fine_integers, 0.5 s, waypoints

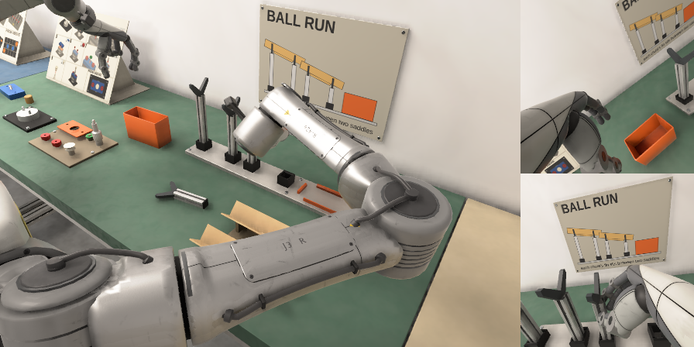R 687 5 913, 22 68 -70, 97 -23 9, 12, tips 16 36 133, 27 65 135, 7 64 134, -11 47 60. L 610 427 1014, 0 0 -100, -100 -2 0, 69, tips 12 -8 134, 25 -94 135, 7 -94 135, -11 -44 71. Base. Camera 41 -498 1387, 65 49 -58, 61 -79 1
68720,528,91338,-19882,-16307,-9090,1195,1631,3618,13275,2711,6512,13492,695,6354,13437,-1099,4666,6045,60996,42702,101361,22473,-21945,-93,6908,1170,-835,13356,2528,-9371,13522,726,-9356,13486,-1072,-4383,7120,0,0,0

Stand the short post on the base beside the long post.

68723,543,90205,-19916,-16293,-9099,0,935,6761,11906,2244,4589,12692,568,4901,12610,-1098,4674,6047,61029,42675,101351,22478,-21949,-103,6896,1197,-811,13356,2526,-9388,13522,724,-9372,13489,-1074,-4382,7130,29,-70,1
